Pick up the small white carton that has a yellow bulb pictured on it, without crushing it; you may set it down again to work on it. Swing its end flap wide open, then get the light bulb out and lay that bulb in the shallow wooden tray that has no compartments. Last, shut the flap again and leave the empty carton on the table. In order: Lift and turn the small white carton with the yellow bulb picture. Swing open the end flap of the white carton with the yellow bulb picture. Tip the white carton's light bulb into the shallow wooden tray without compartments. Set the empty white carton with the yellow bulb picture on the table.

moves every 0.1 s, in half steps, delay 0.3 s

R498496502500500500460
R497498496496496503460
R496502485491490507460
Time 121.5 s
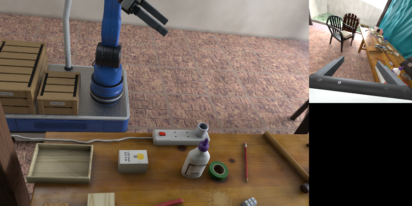C542 R528613478588546486493482402128

R494510469482482514500
R492516455475476521460
R489520444470470526471
R488522440468466526500
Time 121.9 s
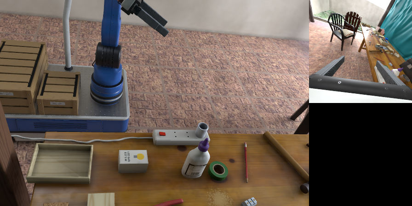C542 R527614475586550488501475403095

R488522438468462526500
R488520438468462526500
R488520440468460526500
R488520440468460526500
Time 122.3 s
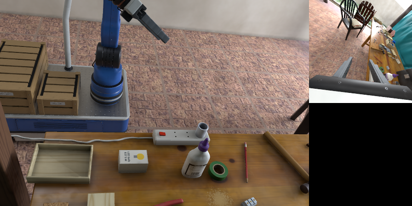C542 R525619462578563495529458414066

R488522440471458524500
R488522438473458525500
R488522438474458525500
R488522440474456525500
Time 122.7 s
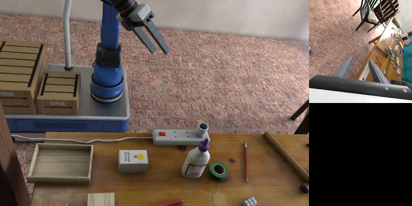C542 R523624450566576501559449438066

R488522442477454523500
R486522440479454523500
R486520440481454524500
R488520442481454524500
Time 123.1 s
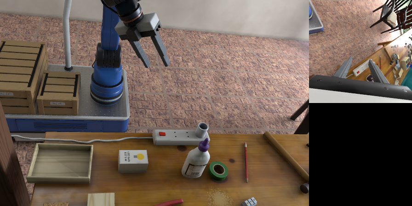C542 R521630437551586505583453469066

R488522442483452522500
R488522442483452522500
R490522442485450524500
R489520446487450524500
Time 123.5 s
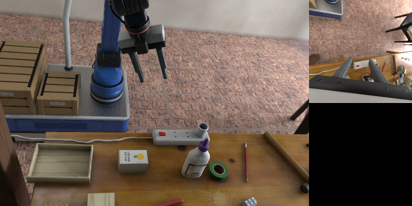C542 R519635424534594507594466505066

R487522446491450525500
R487522446491450523500
R489520446493450523500
R491520448495450524500
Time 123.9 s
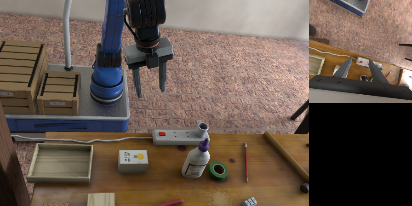C542 R517640412515599507590483540066

R489522448497450526500
R488522450499450526500
R490522452501450526500
R490522454501450526500
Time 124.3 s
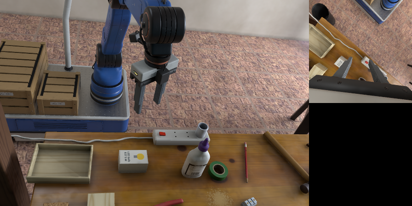C542 R515645401496600506571499570066

R492522457503450527500
R491520459506452527500
R493522459508452529500
R493522461508452529500
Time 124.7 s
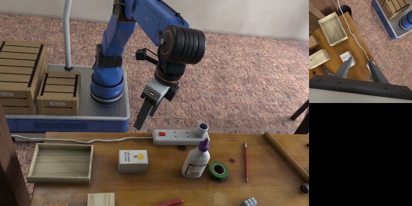C542 R514650391477597502541508591066

R495522465510454528500
R494520467512458528500
R497518473511466524500
R496510481508474517500
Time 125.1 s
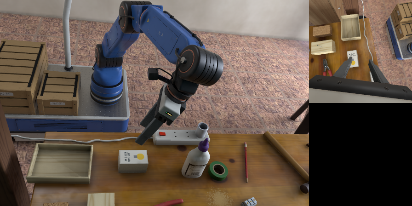C542 R513655383459591497507506600066

R497504492503484510500
hold
hold
R498496502500500500500
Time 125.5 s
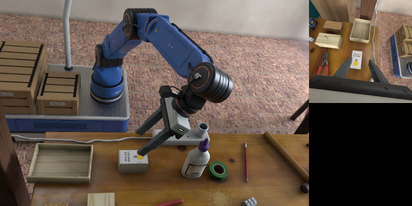C542 R512659379448585494487500599066

hold
R499504494
R498518482
R491540479
R478556485500500500497
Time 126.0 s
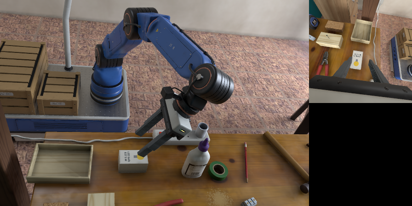C542 R512659379447585493487500599066

R471556494500500500508
R474548499
R478538499498500498508
R482530500498500498508
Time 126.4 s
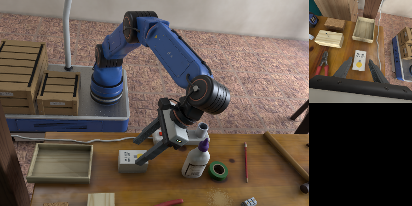C542 R510669375447585494487499599066

R486518500500500500508
R494506501500500500497
hold
hold
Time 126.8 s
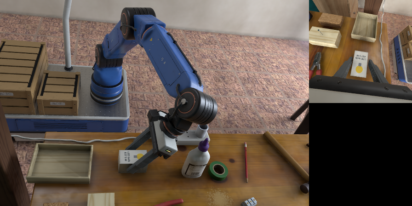C542 R506677374447585493487500599061

R498496502500500500496
R498496502500500500508
R498496502500500500497
hold
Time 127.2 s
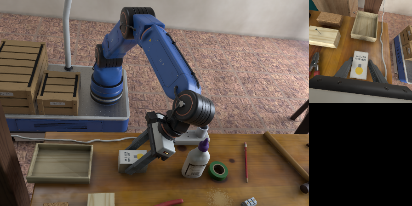C542 R506678374447585493487500599061

hold
R500494502500500500508
R500494500500500500497
R498496500
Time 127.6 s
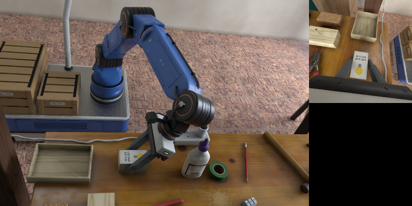C542 R505678374447585493487500599054

hold
hold
hold
R500496502500500500497
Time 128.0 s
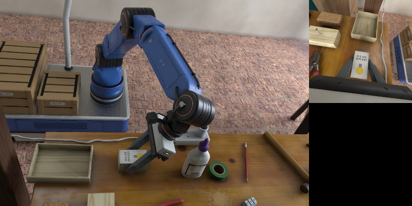C542 R505678374447585493487500599053

hold
hold
hold
hold
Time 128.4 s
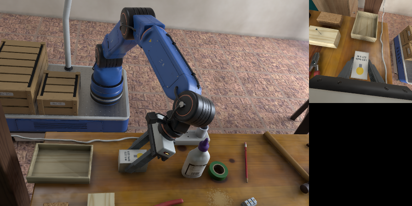C542 R506678374447585493487500599049

hold
R498494502
R496492503
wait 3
R498476502500492500500
R496456503500484500500
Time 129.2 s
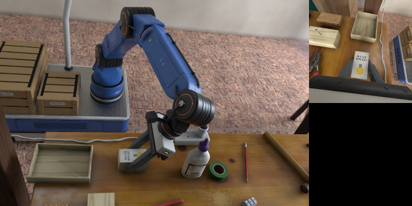C542 R505677374447585493487500599049

R495442505500476500500
R496446503500470500500
R498458502500464500500
R498474502500462500500
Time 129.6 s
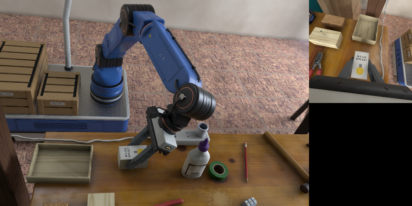C542 R505671375448585489478499597049

R500490502500462500500
R498494502498462498500
R500496502498460498500
R500496502500460500500
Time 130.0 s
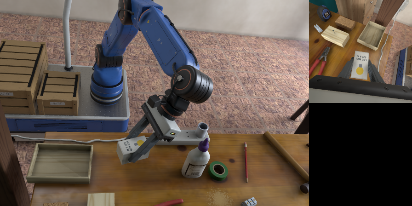C542 R505666375452584476453499588049

R502496502500462500500
R500496502500462498500
R499496504500462498500
R499496504500462500500
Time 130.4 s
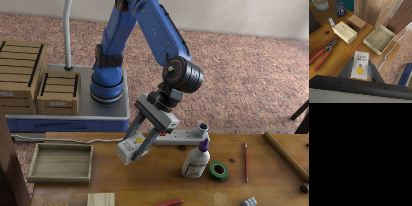C542 R505666375460584464431499572049

R499496504498462500500
R501496504498462498500
R501496504500462498500
R501498504500464500500
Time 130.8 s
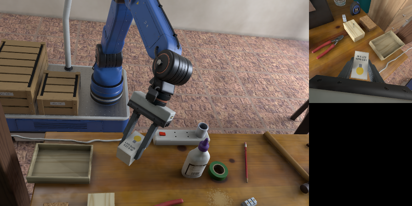C542 R505666375472584455414499551049

R499496504500470500500
R501496504500476498500
R500496502500486498500
hold
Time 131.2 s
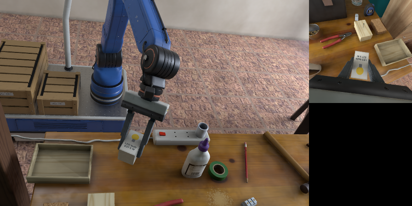C542 R506667376484584449404499529049

hold
R498496502
R498498502
R498510502
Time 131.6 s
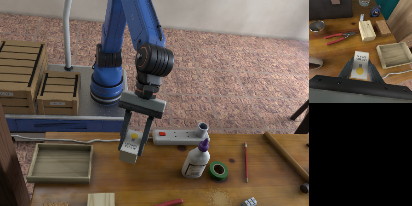C542 R506667376487585448403499522049

R498524502
R498534502
R500534502
R500530502
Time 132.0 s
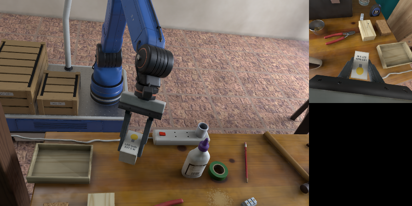C542 R506670376487585448403499523049

R498522502500500500512
R498510502
R498502502
hold
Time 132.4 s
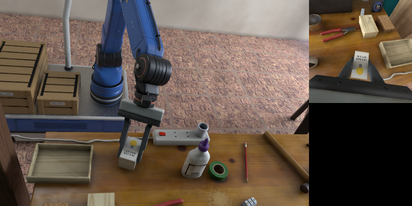C542 R506676376487585448403499523049

hold
hold
hold
hold
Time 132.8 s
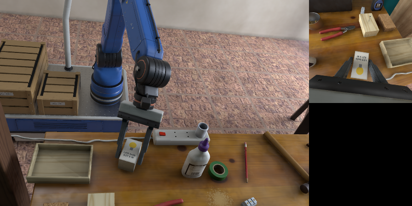C542 R506677376487585448403499523061

R496498497508500497500
R495500491519500494500
R492504485529502494500
R492502485533502492500
R492502483536500491500
R490500483538500491500
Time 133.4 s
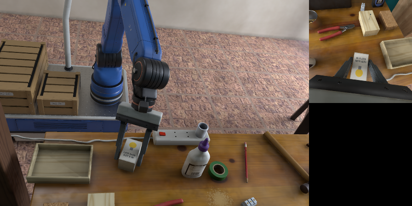C542 R505678374489590458403499523061

R492502483538500491500
R494502485538500491500
R493500489531500492500
R495500493523500493500
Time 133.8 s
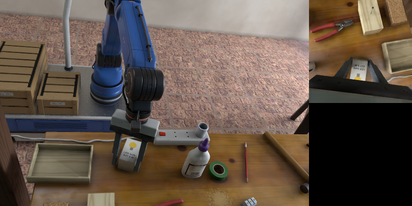C542 R504679370495598483403499523061

R496496497513502496500
hold
hold
hold
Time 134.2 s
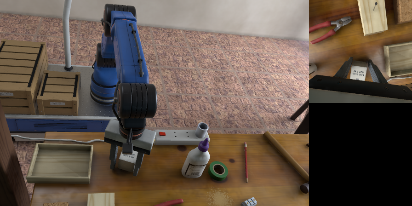C542 R504679368500600500403500523061

R498496498
R501496494500500500497
R501496496500500500508
hold
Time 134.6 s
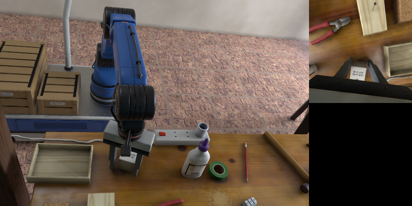C542 R504679368500600500403500523061

hold
R498496500500500500497
hold
hold
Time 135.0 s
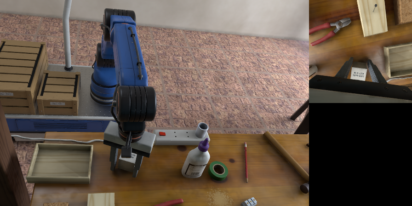C542 R504679367500600500403500523059

hold
R498496502500500500508
R498496502500500500497
hold
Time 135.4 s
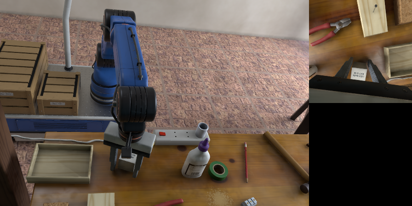C542 R504679367500600500403499523055

hold
R500496502500500500497
hold
R498496502500500500497
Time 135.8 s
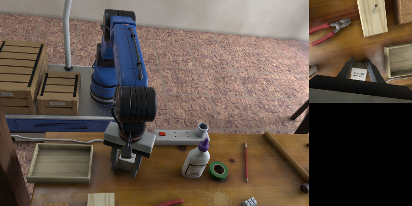C542 R504679367499600500403499523052

R498496502
hold
hold
R498494500492500501500
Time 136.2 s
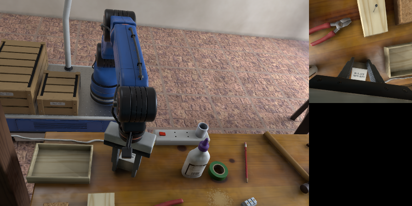C542 R504679367499600500403499523050

R497494496484500502500
R497492494473500506500
R495492489466500510500
R495488489460500509496
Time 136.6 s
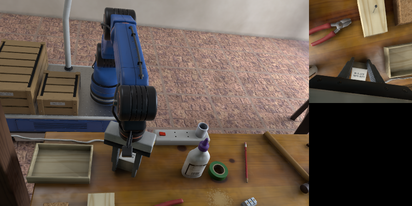C542 R504679367499600496403500523050

R495488489460500509508
R495486491460500511500
R497486492460500511500
R495484491459500509500
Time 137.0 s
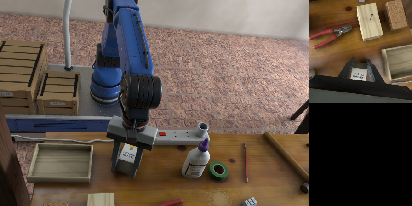C542 R503678364493596472403500524050

R497484492459498509500
R499482494460498509500
R499482494460500509500
R499482494460500509500
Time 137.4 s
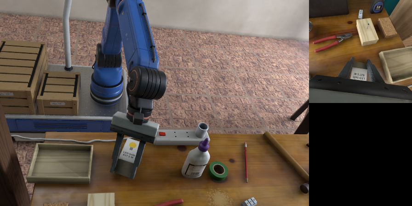C542 R502676362487584447403500524050

R499482496460500511500
R498484498462500509500
R498484498465498507500
R498486498467498508500
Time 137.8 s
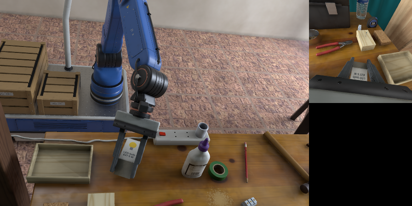C542 R502674360481565427403499524050

R500484500469500508500
R500484500469500508500
R498486500473500504500
R498488498479500503515
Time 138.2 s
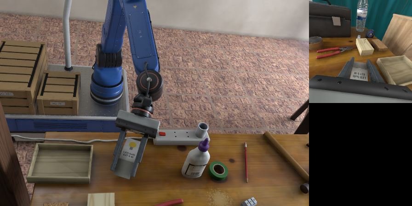C542 R502671360479545413403499524050

R498492500488500502511
hold
hold
hold
